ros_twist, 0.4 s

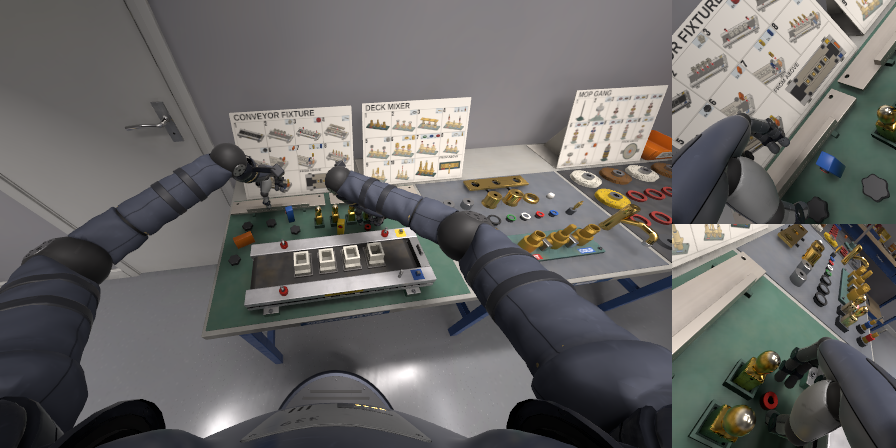R 610 -108 38, 0 0 -100, 15 -99 0, 33, tips 15 23 124, 23 71 125, 6 71 126, -10 40 66, -21 39 59. L 645 194 119, -1 -1 -100, -97 23 1, 66, tips 15 -6 124, 24 -88 125, 6 -88 125, -10 -40 66, -22 -39 59. Base. Head 0 50. Camera 127 0 601, 64 0 -77, 0 -100 0

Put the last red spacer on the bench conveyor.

right_twist: {linear: {x: 0.001, y: 0.001, z: 0.000}, angular: {x: 0.00, y: 0.00, z: 0.00}}
right_gripper: {position: 0.033}
right_thumb: {thumb_x: 0.000, thumb_y: 0.000, thumb_z: 0.000}
right_index: {index_x: 0.000, index_y: 0.000, index_z: 0.000}
right_middle: {middle_x: 0.000, middle_y: 0.000, middle_z: 0.000}
right_ring: {ring_x: 0.000, ring_y: 0.000, ring_z: 0.000}
right_little: {little_x: 0.000, little_y: 0.000, little_z: 0.000}
left_twist: {linear: {x: 0.153, y: 0.032, z: -0.121}, angular: {x: 0.00, y: 0.00, z: 0.78}}
left_gripper: {position: 0.066}
left_thumb: {thumb_x: 0.000, thumb_y: 0.000, thumb_z: 0.000}
left_index: {index_x: 0.000, index_y: 0.000, index_z: 0.000}
left_middle: {middle_x: 0.000, middle_y: 0.000, middle_z: 0.000}
left_ring: {ring_x: 0.000, ring_y: 0.000, ring_z: 0.000}
left_little: {little_x: 0.000, little_y: 0.000, little_z: 0.000}
cmd_vel: {linear: {x: 0.000, y: 0.000}, angular: {z: 0.000}}
head: {pan: 0.00, tilt: 0.00}
